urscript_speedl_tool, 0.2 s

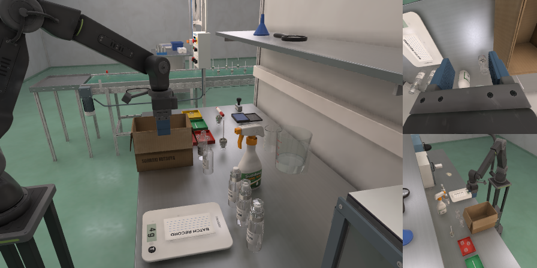R -124 311 742, 0 100 0, -19 0 98, 65. Camera 522, -1 42 91, 100 2 0

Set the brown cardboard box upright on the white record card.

speedl(in_tool([0.011, 0.190, -0.003, 0.02, -0.02, 0.00]), a=5)
rq_move(87)
